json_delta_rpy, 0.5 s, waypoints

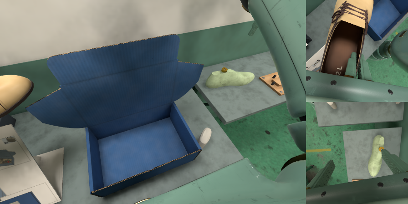R 424 -556 332, -4 17 -98, 99 16 -1, 110. L 306 334 396, 17 -37 -91, -84 -55 7, 6. Base. Head -20 52. Camera 119 -25 575, 58 -21 -78, -34 -94 0

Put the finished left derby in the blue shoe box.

{"right": {"position": {"x": -0.3, "y": -0.5, "z": -0.8}, "rotation": {"roll": 0.0, "pitch": -0.1, "yaw": 0.0}}, "left": {"position": {"x": -15.1, "y": -79.5, "z": -10.6}, "rotation": {"roll": 1.2, "pitch": -0.1, "yaw": -15.0}, "grip": 0.00}, "base": {"forward": 0.0, "left": -0.1, "turn_left": 0.0}}
